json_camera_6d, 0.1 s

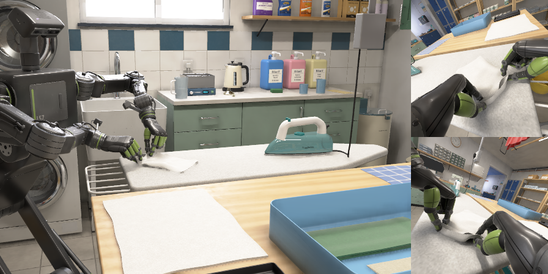R -248 81 1506, 54 73 43, 84 -39 -38, 0, tips 16 41 123, 17 56 124, 6 45 62, -10 43 56, -22 42 51. L -214 63 1603, -16 99 -3, -79 -12 60, 0, tips 16 -37 125, 17 -51 126, 6 -44 65, -10 -41 58, -21 -41 53. Camera 462, 1 -97 -24
{"right": {"position": [-0.248, 0.081, 1.506], "rotation": [0.109, -0.563, 0.819, 0.836, -0.394, -0.382], "gripper": 0.000, "thumb": [0.016, 0.041, 0.123], "index": [0.017, 0.056, 0.124], "middle": [0.006, 0.045, 0.062], "ring": [-0.010, 0.043, 0.056], "little": [-0.022, 0.042, 0.051]}, "left": {"position": [-0.214, 0.063, 1.603], "rotation": [-0.594, -0.120, -0.796, -0.788, -0.115, 0.605], "gripper": 0.000, "thumb": [0.016, -0.037, 0.125], "index": [0.017, -0.051, 0.126], "middle": [0.006, -0.044, 0.065], "ring": [-0.010, -0.041, 0.058], "little": [-0.021, -0.041, 0.053]}}

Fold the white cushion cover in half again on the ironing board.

{"right": {"position": [-0.247, 0.080, 1.505], "rotation": [0.109, -0.563, 0.819, 0.837, -0.393, -0.381], "gripper": 0.000, "thumb": [0.018, 0.057, 0.116], "index": [0.019, 0.040, 0.117], "middle": [0.006, 0.045, 0.062], "ring": [-0.010, 0.043, 0.055], "little": [-0.021, 0.042, 0.051]}, "left": {"position": [-0.213, 0.061, 1.602], "rotation": [-0.594, -0.119, -0.796, -0.788, -0.116, 0.605], "gripper": 0.000, "thumb": [0.017, -0.060, 0.116], "index": [0.020, -0.030, 0.116], "middle": [0.006, -0.045, 0.063], "ring": [-0.010, -0.041, 0.058], "little": [-0.021, -0.041, 0.052]}}
